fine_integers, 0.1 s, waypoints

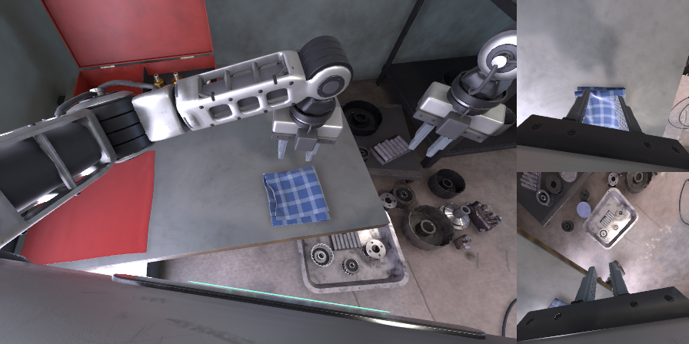R 444 -278 86, -1 0 -100, -39 -92 0, 24. L 403 -26 70, 3 5 -100, 7 -100 -5, 46. Base. Head 8 60. Camera 106 9 495, 50 7 -87, 14 -99 0
44428,-27758,8640,-30776,6231,160,2353,40315,-2600,7013,-30884,-1038,-540,4550,0,0,0,1385,10474

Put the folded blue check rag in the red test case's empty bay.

44446,-27884,8585,-30814,6182,126,2353,36804,-6711,6199,-30331,-4064,124,4550,1,2,2,1287,10456
